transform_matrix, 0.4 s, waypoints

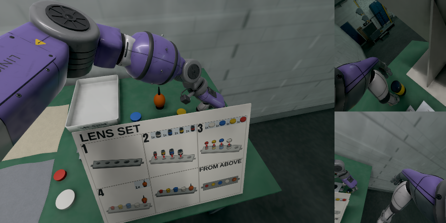R 411 -258 494, 0 0 -100, 100 0 0, 96, tips 15 -12 123, 21 106 124, 4 106 125, -13 107 122. L 515 -64 83, 0 0 -100, -12 99 0, 58, tips 15 -10 124, 23 -83 125, 6 -83 125, -10 -41 65. Base. Head 12 50. Camera 140 16 540, 63 13 -77, 21 -98 0
right matrix: 0.000 1.000 0.001 0.411 1.000 0.000 -0.003 -0.258 -0.003 0.001 -1.000 0.494; gripper: 0.096; thumb: 0.015 -0.012 0.123; index: 0.021 0.106 0.124; middle: 0.004 0.106 0.125; ring: -0.013 0.107 0.122
left matrix: -0.992 -0.124 0.003 0.515 -0.124 0.992 0.001 -0.064 -0.003 0.001 -1.000 0.083; gripper: 0.058; thumb: 0.015 -0.010 0.124; index: 0.023 -0.083 0.125; middle: 0.006 -0.083 0.125; ring: -0.010 -0.041 0.065
base: 0.000 0.000 0.000
head: 0.209 0.874

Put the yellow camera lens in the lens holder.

left matrix: -0.992 -0.125 0.003 0.513 -0.125 0.992 0.000 -0.065 -0.003 0.000 -1.000 0.047; gripper: 0.059; index: 0.023 -0.084 0.125; ring: -0.010 -0.041 0.066
